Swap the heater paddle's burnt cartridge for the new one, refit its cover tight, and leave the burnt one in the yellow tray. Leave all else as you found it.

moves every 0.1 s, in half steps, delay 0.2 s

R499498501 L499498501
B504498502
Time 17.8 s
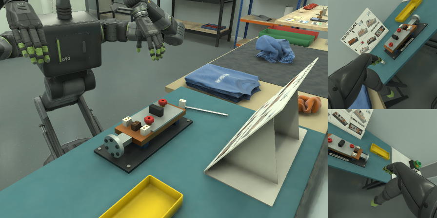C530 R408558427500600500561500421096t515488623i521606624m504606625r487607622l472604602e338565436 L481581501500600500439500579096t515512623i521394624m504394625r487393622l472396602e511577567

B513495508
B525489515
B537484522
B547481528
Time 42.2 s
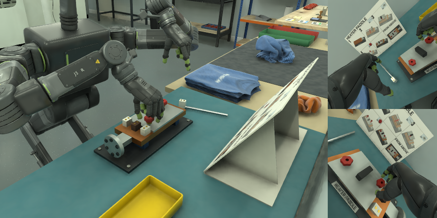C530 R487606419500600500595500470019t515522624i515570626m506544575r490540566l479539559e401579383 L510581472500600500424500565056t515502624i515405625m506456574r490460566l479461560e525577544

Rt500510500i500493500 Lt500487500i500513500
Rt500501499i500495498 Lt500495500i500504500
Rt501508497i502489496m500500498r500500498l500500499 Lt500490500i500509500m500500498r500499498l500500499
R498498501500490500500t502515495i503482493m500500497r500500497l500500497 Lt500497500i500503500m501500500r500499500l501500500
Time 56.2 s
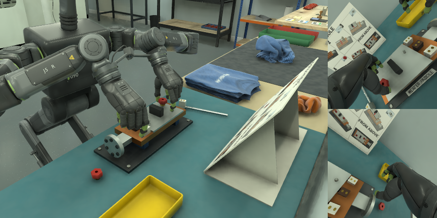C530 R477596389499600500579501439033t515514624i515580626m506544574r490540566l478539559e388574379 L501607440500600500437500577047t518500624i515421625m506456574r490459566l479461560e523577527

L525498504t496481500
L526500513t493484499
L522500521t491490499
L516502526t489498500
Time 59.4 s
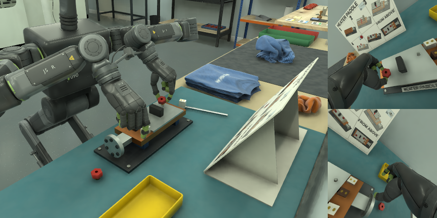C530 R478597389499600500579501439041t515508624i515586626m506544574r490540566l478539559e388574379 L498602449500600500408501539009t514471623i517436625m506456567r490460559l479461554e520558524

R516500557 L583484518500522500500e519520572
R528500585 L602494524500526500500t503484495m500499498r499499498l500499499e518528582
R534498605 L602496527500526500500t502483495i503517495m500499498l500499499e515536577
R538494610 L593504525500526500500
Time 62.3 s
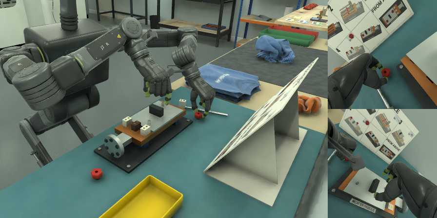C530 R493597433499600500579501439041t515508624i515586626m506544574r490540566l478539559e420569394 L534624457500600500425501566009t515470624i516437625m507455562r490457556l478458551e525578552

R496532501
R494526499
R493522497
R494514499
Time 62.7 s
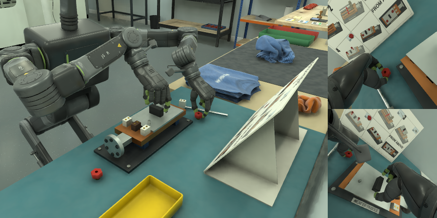C530 R493604434499600500579501439041t515508624i515586626m506544574r490540566l478539559e419574393 L534624457500600500425501566009t515470624i516437625m506455562r490457556l478458551e525578552

hold
hold
R497498500
Rt500504500i500498500
R496500498t500510500i500493500
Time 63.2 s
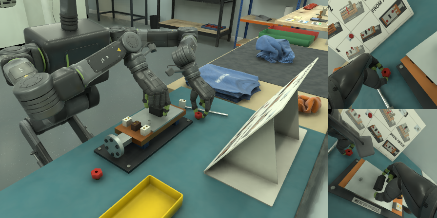C530 R492606434499600500579501439041t515508624i515586626m506544574r490540566l478539559e419575393 L534624457500600500425501566009t515470624i516437625m507455562r490457556l478458551e525578552

Rt500513500i500489500
R497500500t500511500i500489500
Rt500501500i500491500
Rt501504499i501494499m500500499r500500499
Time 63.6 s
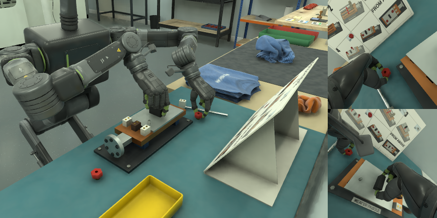C530 R492607433499600500579501439029t515517624i515579626m506544574r490540566l478539559e419575392 L534624457500600500425501566009t515470624i516437625m506455562r490457556l478458551e525578552

Rt501511498i502487498m500500497r500500497l501500498
Rt501519496i502483496 Lt503484495
Rt501518497m500500497r500500497l501501497
Rt501520496i502480496m500500497r500500497
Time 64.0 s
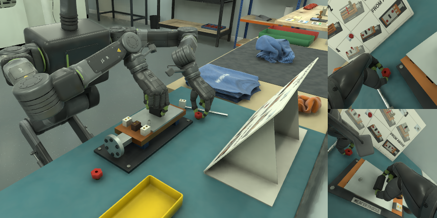C530 R492607433499600500579501439028t515517624i515577625m506544572r490540564l479539558e419575393 L534624457500600500425500566009t515470624i516437625m506455562r490457556l478458551e525578552

Rm500500497l501500498
Rm500500497r500500497l500500498
R497496500m500500497l500500498
R497482500
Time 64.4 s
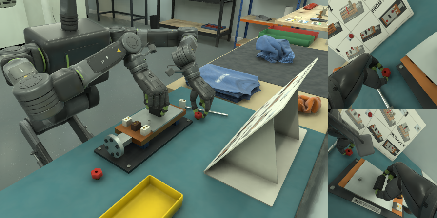C530 R492607433499600500579501439028t515517624i515577625m506544569r490540561l479540555e419575393 L534624457500600500425500566009t516470624i516437625m507455562r490457556l478458551e525578552

R496466498m500500497r500501497l500501498
R494454499
R496450498e500468503
R506446488m500501498r500501499l500501498
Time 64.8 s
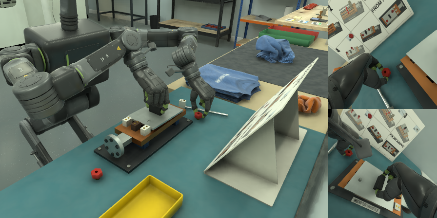C530 R492603433499600500579501439028t515517624i515577625m506544565r490540558l478541553e419573393 L534624457500600500425500566009t516470624i516438625m507455562r490457556l478458551e525578552

R518446473
R540462445
R557482421r500501499
R564494409
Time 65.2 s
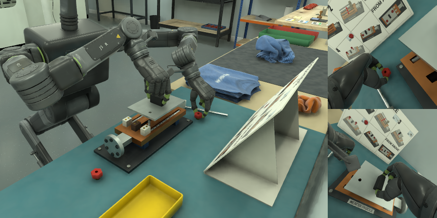C530 R496592427499600500579501439028t515517624i515577625m506545563r490542557l478542551e419567394 L534624457500600500425501566009t516470624i516438625m507455562r490457556l478458551e525578552

R562498410
R554508421e506504505
R545522432
R531548449
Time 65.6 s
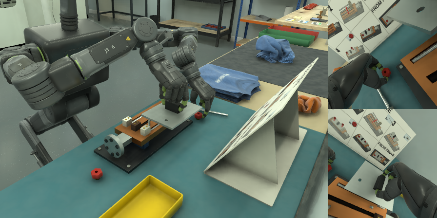C530 R508592411499600501579502439028t515517624i515577625m506545563r490542556l478542551e420568395 L534624457500600500425500566009t516470624i516438625m507455562r490457556l478458551e525578552

R519576467
R507592485
R500590497
R497572502e491538494 Lt500484495i502517494
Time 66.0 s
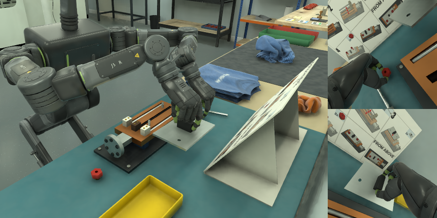C530 R515605401499600501579501439028t515517624i515577625m506545563r490542556l478542551e421576394 L534624457500600500425500566009t516470624i516438625m507455562r490457556l478458551e525578552

R496552501e492526496
R496532501e496516498
R498524501 Le500494497
R500512500
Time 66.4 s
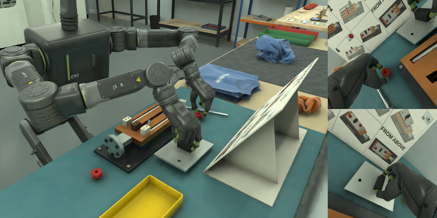C530 R515620401499600500579501439028t515517624i515577625m506545563r490542556l478542551e420583393 L534624457500600500425500566008t515470624i515438625m507455562r490457556l478458551e525578552

R497508500
hold
R497506500500500500500
hold
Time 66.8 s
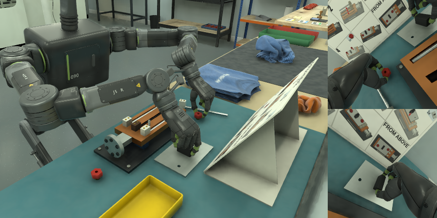C530 R515622401500600500579500439028t515517624i515577625m506545563r490542556l478542551e420584393 L534624457500600500425501566008t515470624i515438625m507455562r490457556l478458551e525577552

hold
Rt501510499i501490499
Rt501500500i500499500
R499504498t500499500i500501500
Rt500499500i500502500
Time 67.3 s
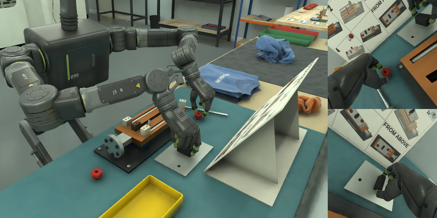C530 R515622401500600500579500439029t515517624i515577625m506545563r490542556l478542551e420584393 L534624457500600500425500566008t515470624i515438625m507455562r490457556l478458551e525577552

R497502500t500499500i500502500
R496494501t500498500i500503500
R497470500t500492500i500508500m500499504r500500503l500499503
R497442500t500492500m500499506r500499504
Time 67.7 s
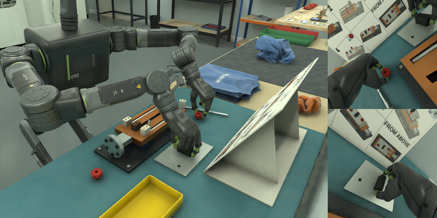C530 R515623401500600500579500439033t515514624i515579625m506545563r490542556l478542551e420584393 L534624457500600500425500566008t515470624i515438625m507455562r490457556l478458551e525577552

R496414498t500494500r500498508l501498506
R493402497t500498500i500502500m500500506l500499503e503448505
R478408503m500500506l500500503e494450499
R458424513r500500502l500500502e480462489
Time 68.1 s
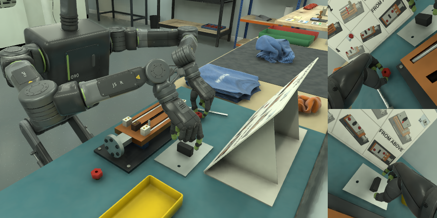C530 R515610401500600500579500439043t515507624i515586625m506544569r490540562l478540555e420576394 L534624457500600500425500566008t515470624i515438625m507455562r490457556l478458551e525577552

R431458524r500500502e463484475
R411480530l501499503e447496466
R399494537
R394496540
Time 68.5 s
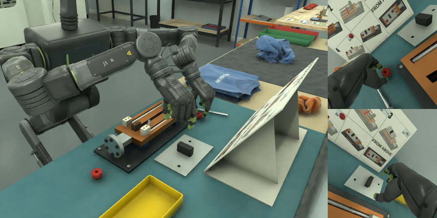C530 R502597405500600500579500439044t515506624i515587625m506544574r490540566l478540558e413571389 L534624457500600500425500566008t515470624i515438625m507455562r490457556l478458551e525577552

R395502539
R405502532
R438510519
R470518509
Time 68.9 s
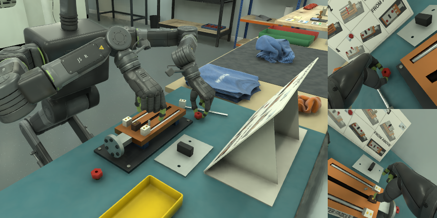C530 R484597412501600500579499439044t515506624i515587625m506544574r490540566l479539560e400573383 L534624457500600500425500566008t515470624i515438625m507455562r490457556l478458551e525577552

R491518504
R494508502
R496502501
Re497494500
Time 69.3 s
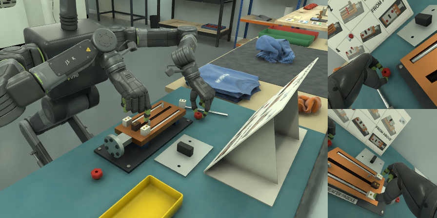C530 R478600414500600500579500439044t515506624i515587625m506544574r490540566l479539560e398575382 L534624457500600500425500566008t515470624i515438625m507455562r490457556l478458551e525577552

hold
hold
hold
hold
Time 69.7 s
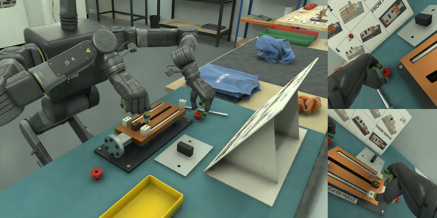C530 R477600414500600500579500439044t515506624i515587625m506544574r490540566l479539560e398574382 L534624457500600500425500566008t515470624i515438625m507455562r490457556l478458551e525577552

hold
R500498503
hold
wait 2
R497500500t500506500i500495500
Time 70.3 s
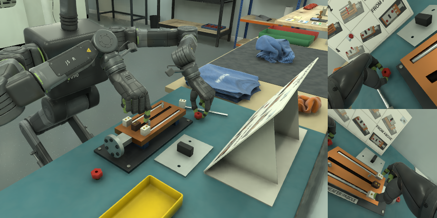C530 R478600414500600500579500439044t515506624i515587625m506544574r490540566l479539560e398574382 L534624457500600500425500566008t515470624i515438625m507455562r490457556l478458551e525577552

Rt500511500i500489500
R496502501t500512500i500489500
R497502502t500510500i500488500
R498510501t500509500i500488500
R500518500t500508500i500494500
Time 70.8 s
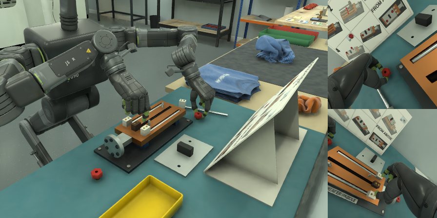C530 R477601414500600500579500439028t515517624i515576626m506544574r490540566l479539560e398574382 L534624457500600500425500566008t515470624i515438625m507455562r490457556l478458551e525577552

R500522500t500504500i500497500
R500522500t501503499i501493498r500500499l500500499
R498522501t501500500i500497500r499500500l500500499
R498518501t500501500i500497500
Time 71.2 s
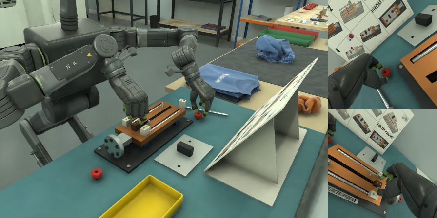C530 R478606414500600500579500439015t515525624i515567625m507544574r490540566l479539560e398577382 L534624457500600500425500566008t515470624i515438625m507455562r490457556l478458551e525577552

R498512501t501508499i501494499m500500498r500500499l500500499
Rt501515496i502485495m500500497r500500497l501500497
Rt500499500i500502500m500500501r500500501l500500501
Rt499496501i499506501m500500502r500500501
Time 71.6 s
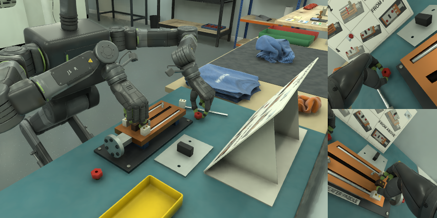C530 R478609414500600500579500439006t516531623i516561624m507544572r490540565l479539558e397579382 L534624457500600500425500566008t515470624i515438625m507455562r490457556l478458551e525577552

Rt500501500i500499500l500500502 Lt502488497i502513496
Rt502518495i503482494m500500498r500501498l501500499 L498500501t501496499i501504499
Rt504532487i506469486m500500497r500500497l501500497 L497502500t500501500i500499500
Rt504534484i507468483m500500497 Lt500501500
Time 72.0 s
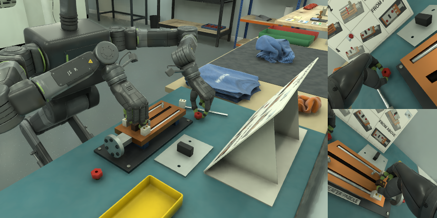C530 R478609414500600500579500439008t515530624i516563625m507544574r490540566l478539559e397579382 L534624457500600500425500566009t515470624i515438625m507455562r490457556l478458551e525577552

Rt504534484i507468483m500500497r500500497l501500497 Lt500501500i500498500
Rm500500497r500500497 Lt500502500i500498500
R496498501i507467483m500500497l501501498 Lt500506500i500494500m500500502r500501501l500501501
Rm500500497r500500497l500500498 Lt500511500i500488500m500501506r500502504l500500503
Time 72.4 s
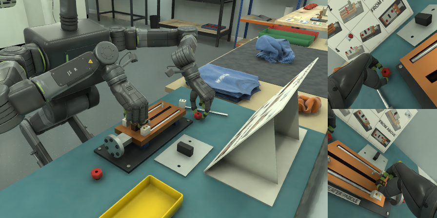C530 R478609414500600500579500439003t516533623i516560624m507544570r490540562l479539556e397579382 L534625457500600500425500566011t515472624i515436625m507455562r490457556l478458551e525577552

L498492501t500513500i500487500m500501508r500501504l500501504
R498500501m500500497r500501497l500500498 L497468500i500490500m500501508r500501507l501502506
R498496501 L497436500m500500506
R497482502m500500497r500501498l500501498 L498406501r500501505l501501502
